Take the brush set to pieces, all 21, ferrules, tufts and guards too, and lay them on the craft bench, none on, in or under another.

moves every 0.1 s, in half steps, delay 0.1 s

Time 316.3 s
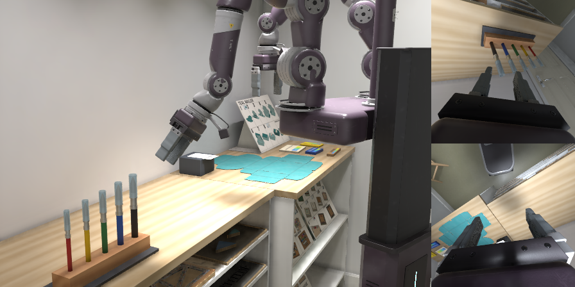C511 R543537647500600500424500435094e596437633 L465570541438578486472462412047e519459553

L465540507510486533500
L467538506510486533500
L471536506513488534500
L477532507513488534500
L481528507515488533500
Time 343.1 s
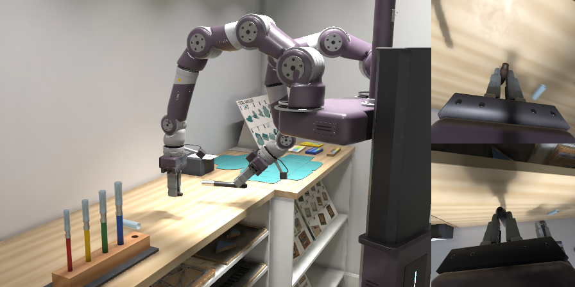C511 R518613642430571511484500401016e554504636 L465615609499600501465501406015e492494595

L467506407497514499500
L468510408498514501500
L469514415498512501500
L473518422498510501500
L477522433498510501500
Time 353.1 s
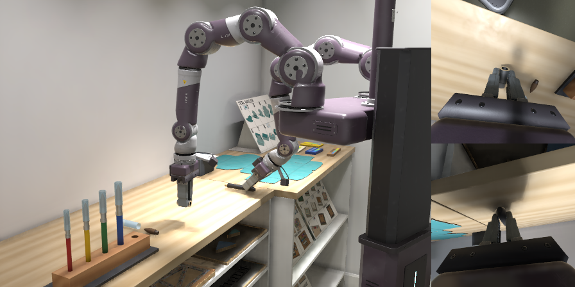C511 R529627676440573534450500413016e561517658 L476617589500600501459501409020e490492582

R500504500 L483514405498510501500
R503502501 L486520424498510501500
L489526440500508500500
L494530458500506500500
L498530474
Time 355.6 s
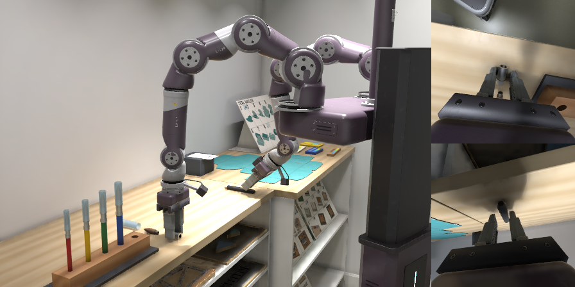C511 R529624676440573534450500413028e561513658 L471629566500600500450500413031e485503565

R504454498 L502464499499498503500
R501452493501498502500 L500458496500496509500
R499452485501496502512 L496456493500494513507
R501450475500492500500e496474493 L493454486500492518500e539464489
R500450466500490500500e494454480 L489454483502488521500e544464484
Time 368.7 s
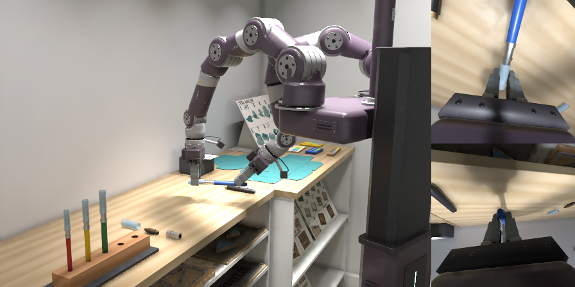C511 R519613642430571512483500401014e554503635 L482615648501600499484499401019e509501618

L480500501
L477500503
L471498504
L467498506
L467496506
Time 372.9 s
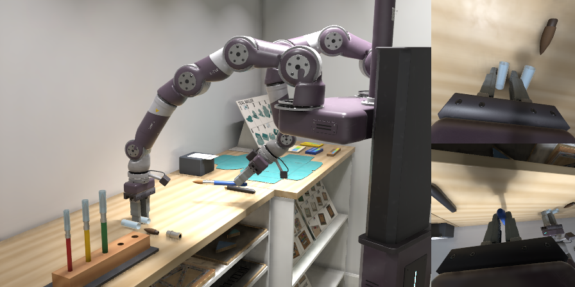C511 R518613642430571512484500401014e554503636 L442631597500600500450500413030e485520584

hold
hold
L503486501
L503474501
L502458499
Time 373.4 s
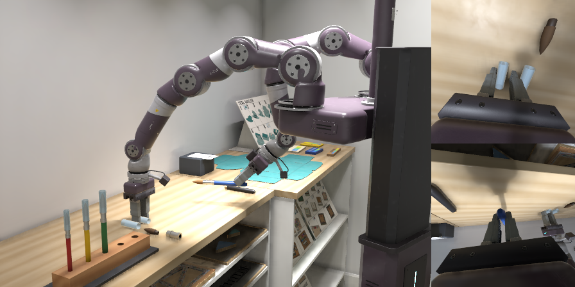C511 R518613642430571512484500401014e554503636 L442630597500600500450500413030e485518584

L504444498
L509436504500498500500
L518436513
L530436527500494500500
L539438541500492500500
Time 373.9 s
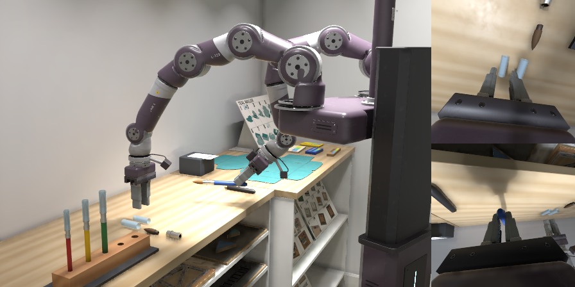C511 R518613642430571512483500401014e554503636 L444616599500600500451500413030e487502586

L552450557499488498500
L563468569501486497500
L568484575501484497500
L571494576499484498500
L570500579499484498500
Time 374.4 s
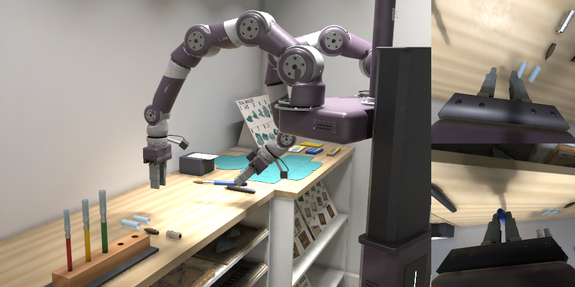C511 R519613642430571512483500401014e554503635 L458607615500600500463500407030e495492598

L570502579502484499500
L569500581502484499500
L571498580502484499500
L566498576502484499500
L560500564502486499500
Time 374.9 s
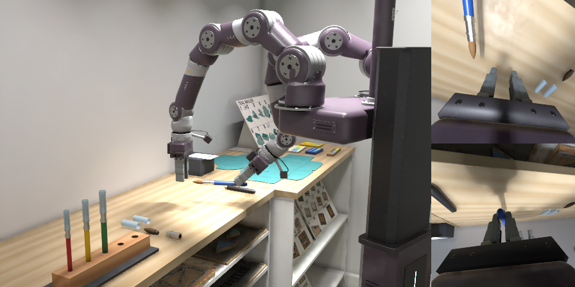C511 R519613642430571512483500401014e554503635 L476607636500600500477500403030e506492611

L548500549500490500500
L534502536500492500500
L522510520
L511520508
L504526503502500499500
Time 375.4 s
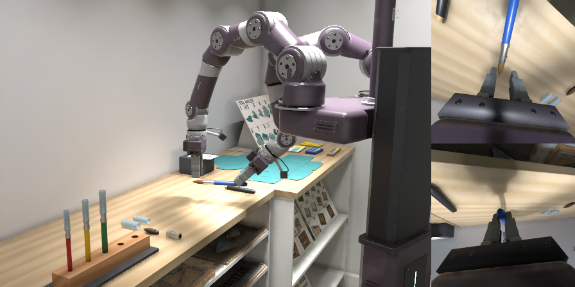C511 R519613642430571512484500401014e554503635 L485609646500600500484500401030e510494617

L503526501
L503518501
L503512501
hold
hold
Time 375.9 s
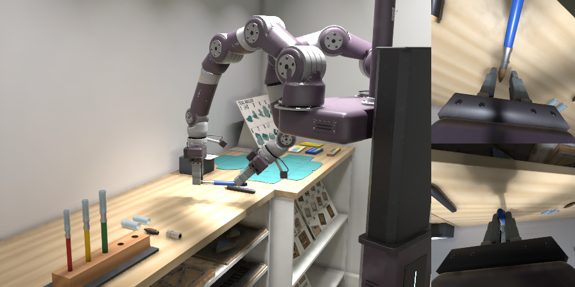C511 R519613642430571512483500401014e554503635 L485615647500600500484500401030e510499618

hold
L502498499500500500495
hold
L504498498500500500495
hold
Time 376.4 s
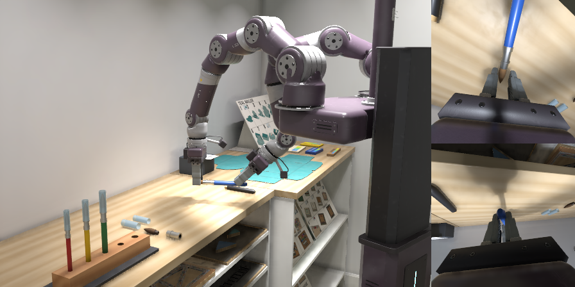C511 R519613642430571512484500401014e554503635 L485615647501600500484500401020e510499618

L503498501500500500495
L503498501
L502498499500500500495
R502498499500500500500
hold
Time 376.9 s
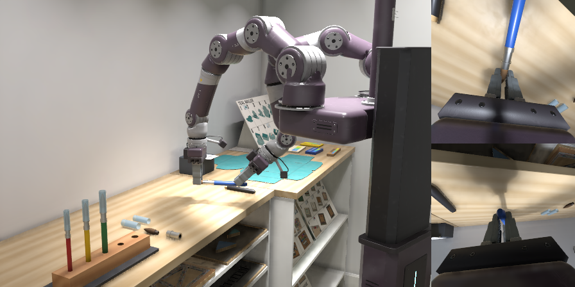C511 R518613642430571511484500401014e554503636 L485615647501600500484500401014e510499618

hold
L504496498500500500496
L504496498500500500505
hold
L503498501
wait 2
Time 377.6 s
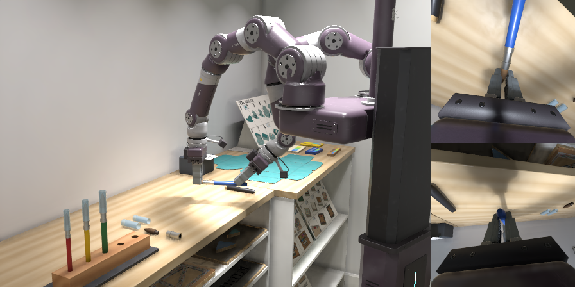C511 R518613642430571511484500401014e554503635 L485615647501600500484500401014e510499618

L502498499
L500496500
L496496500
L494496501
L492498502
L489498501
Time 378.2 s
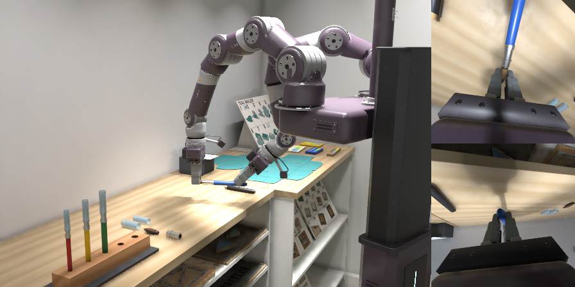C511 R518613642430571512484500401014e554503635 L483615647501600500484500401014e509499617

L486498503
L486498503
L488498502
L492498502
hold
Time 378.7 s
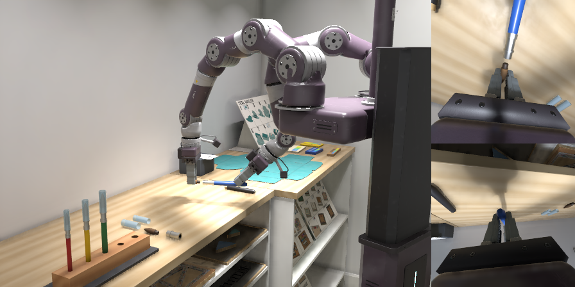C511 R518613642430571512484500401014e554503635 L479615648501600500484500401014e507501617

L500498500
L502498499
hold
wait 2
L500498491501502502500
L498498479501504502500
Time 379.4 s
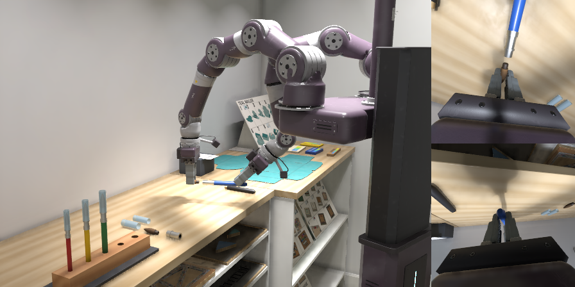C511 R518613642430571512484500401014e554503635 L479615647501600500484501401014e507501617

L492496459500506500500
L486496442498510501500
L477498422498512501500
L474498406498516501500
L473500399500516500500
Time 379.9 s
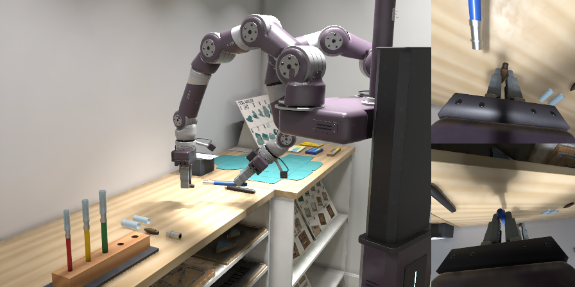C511 R518613642430571511484500401014e554503635 L474615630500600501474501403014e501497608

L473500399500516500500
L472502398498518501500
L469506397498518501500
L469512397498516501500
L469518401498516501500
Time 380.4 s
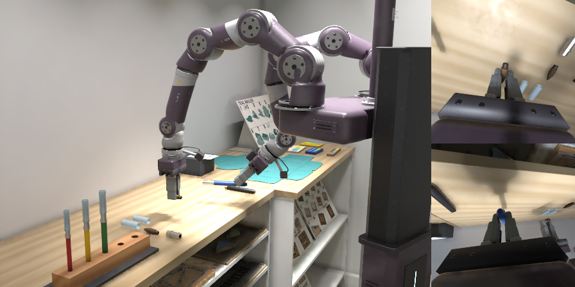C511 R518613642430571512484500401014e554503636 L465616604500600501459501409014e493496591

L476524414498514501500
L482530430498512501500
L489534452498508501500
L492534472499506503500
L496530488
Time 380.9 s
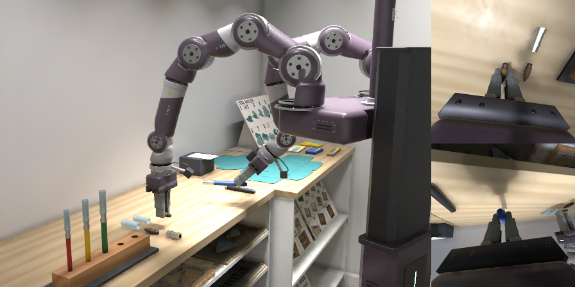C511 R518613641430571512484500401014e554503636 L460625587501600501450501413014e488504580

L498526496
L502522499
L503516501
L503510501
L503506501
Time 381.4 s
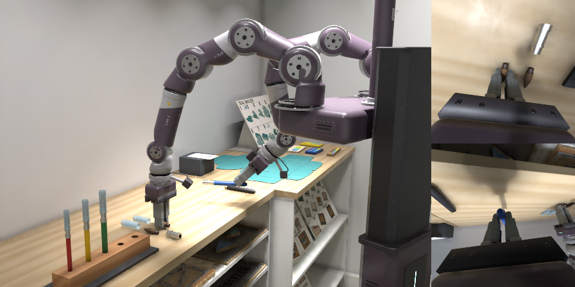C511 R518613642430571512484500401014e554503636 L460631587500600501450500413014e487509580

hold
hold
hold
L502498499500500500514
L502498499500500500512
hold
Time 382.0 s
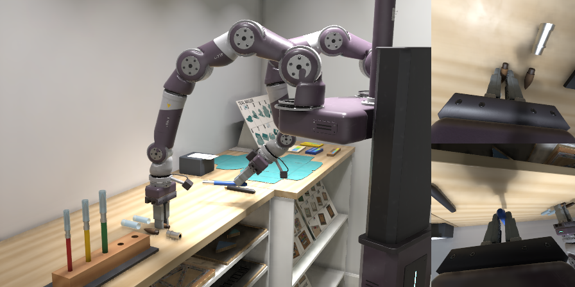C511 R518613642430571512484500401014e554503636 L460631587500600501450500413028e487510580

hold
hold
hold
L504488500
L504478500
L503462501
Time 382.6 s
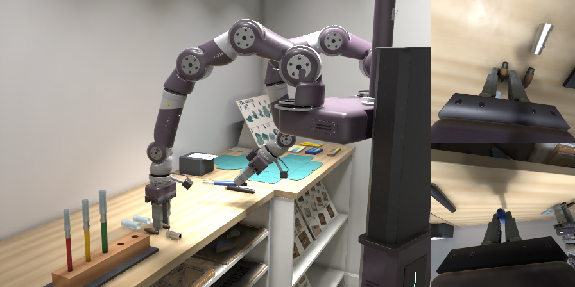C511 R518613642430571512484500401014e554503636 L460629587500600501450500413026e487508580

L503448501
L506438508500498500500
L511436517499496498510
L521438532499494498500
L529444548500492500500
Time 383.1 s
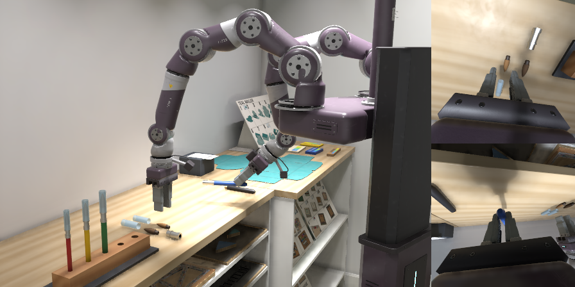C511 R518613642430571512484500401014e554503636 L462614591500600500452500412036e490493582

L546458566500488500500
L557470579499486498500
L561484588499484498500
L561492592502484499500
L559500593502484499500
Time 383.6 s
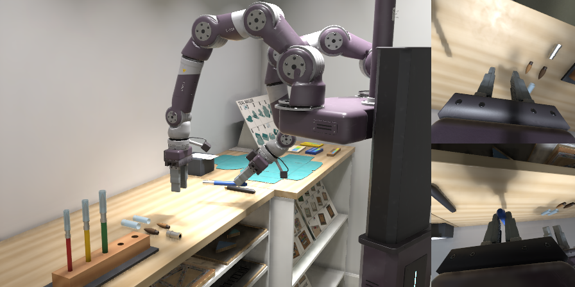C511 R518613642430571512484500401014e554503636 L475608611500600500464499407036e500486597

L558500594502482499500
L558500594502482499500
L557498592502484499500
L554496587502486499500
L548496576502486499500
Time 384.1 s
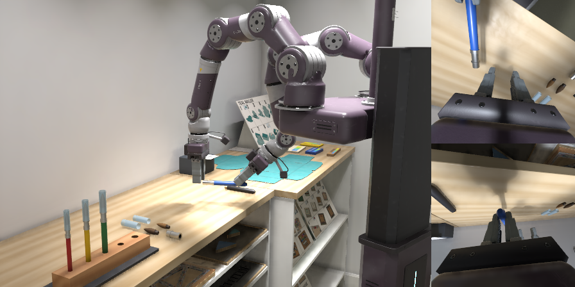C511 R518613642430571512484500401014e554503635 L489608635500600500478499402036e511488612

L539500558502488499500
L529504543502492499500
L519512524
L510520511
L504526503
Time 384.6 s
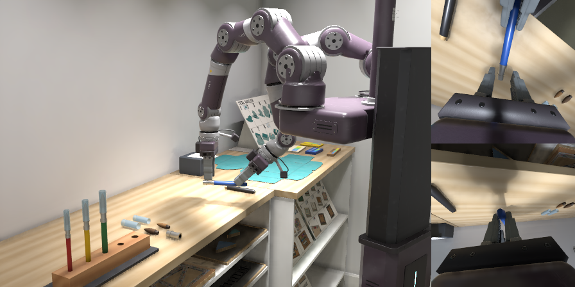C511 R518613642430571512484500401014e554503635 L495610645500600500484500401036e515491619

L500526500
L502518499
L502510499
hold
L502500499
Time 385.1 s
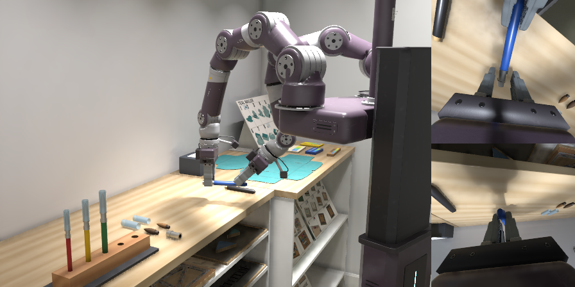C511 R518613642430571512484500401014e554503635 L495615645500600500484500401036e514496619

hold
L503498501500500500495
hold
L502498499500500500495
hold
L502498499500500500495
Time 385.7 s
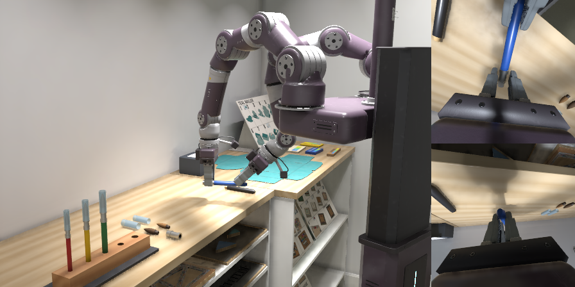C511 R518613642430571512484500401014e554503635 L495615645501600500484500401026e514496619

hold
L503498501500500500495
hold
L504498498500500500495
hold
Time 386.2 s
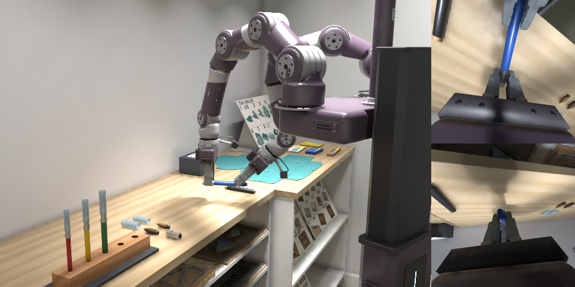C511 R519613642430571511484500401014e554503635 L495615645501600500484500401018e514496619

hold
R503498501
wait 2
L500498500
L497498499
L495498498
L493498499
L489498501501500502500
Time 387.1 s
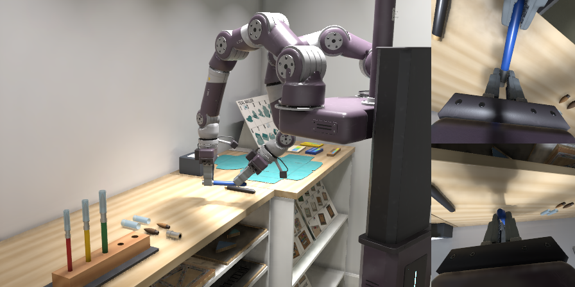C511 R518612642430571511485500401014e554503636 L494615645501600500485500401018e514496619

L486498503
L480498506
L481500503
L486500503
L490498503
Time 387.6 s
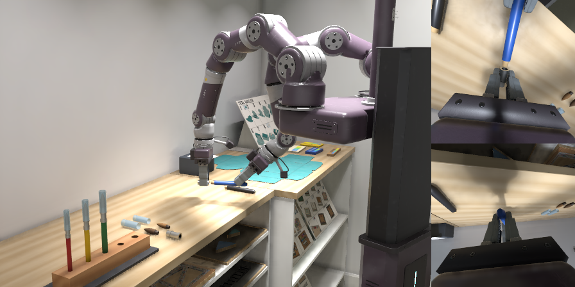C511 R519613642430571512484500401014e554503636 L490615646501600500484500401018e512498618

hold
hold
hold
hold
R505500513500506500500 L500498491
R508504529500514500500 L499498480500502500500
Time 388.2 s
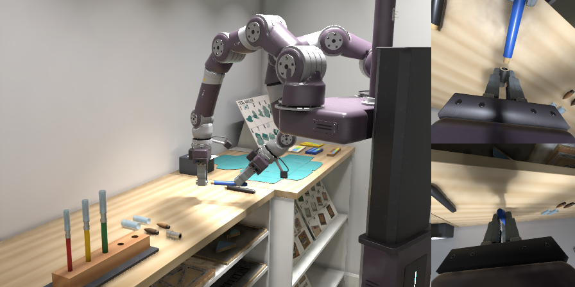C511 R519613642430571512484500401014e554503636 L489615646500600500484500401018e511498618

R511510553500522500500 L497498463500506500500
R513516570500530500500 L494498449500508500500
R517522577500534500500 L490498429500510500500
R520528573501534502500 L487498414498514501500
R518534556501528502500 L485498402498514501500
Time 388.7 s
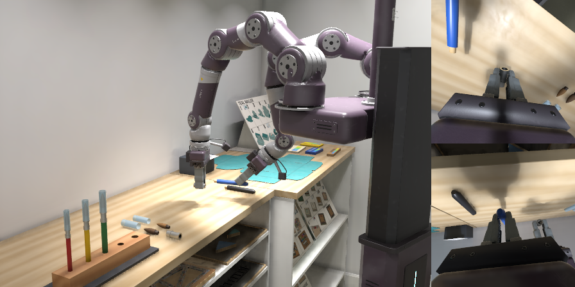C511 R521617658435571527461500408014e555508644 L487615633501600501478501403018e506494610

R513536538502520499500 L484496396498514501500
R508532520 L486496395498516501500
R504528507500504500500 L487500396498516501500
R503524501 L485502397498516501500
R504520498 L484506396498516501500
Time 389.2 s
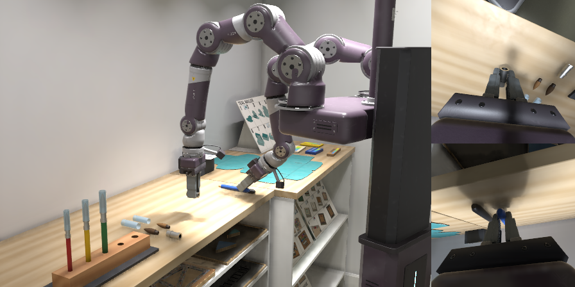C511 R523626665439571535450500413014e556517645 L482615606500600501464501407018e498491594

R504512498 L484514400498514501500
R502506499 L487522405498514501500
L490524420498512501500
L491526435498510501500
L495530455e490534463
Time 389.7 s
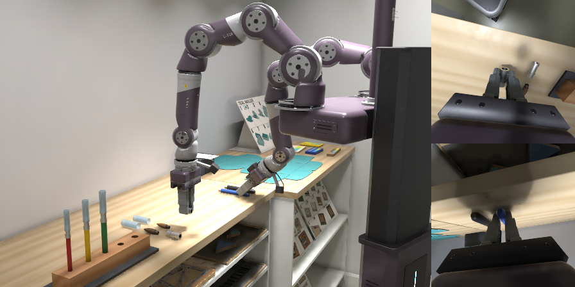C511 R523629665439571535450500413014e556519645 L478620582500600500453501412018e491495577

L497532472500504500500
L498530488
R503498501 L501526497
L503522501
L501516502
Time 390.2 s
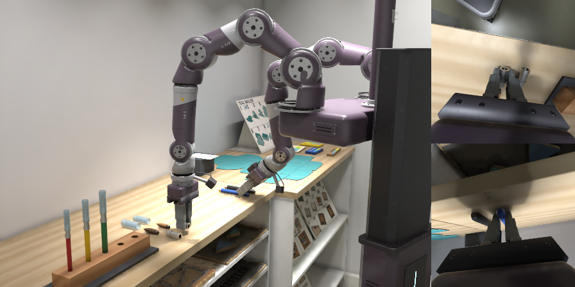C511 R523629665439571535450500413014e556519646 L477629577501600500450500413018e490503575

L501510502
L503504501
L504500500
hold
hold
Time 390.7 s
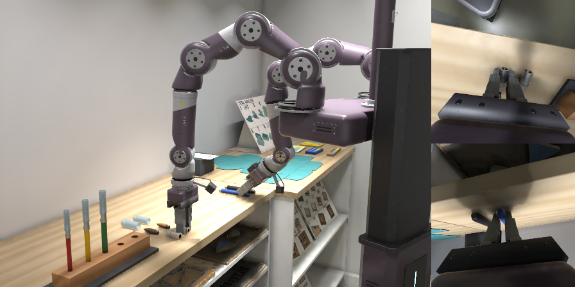C511 R523629665439571535450500413014e556519646 L477631577500600500450500413018e490505575

L502498499
R502498499500500500514 L502498499500500500514
R502498499500500500512 L502498499501500502511
hold
hold
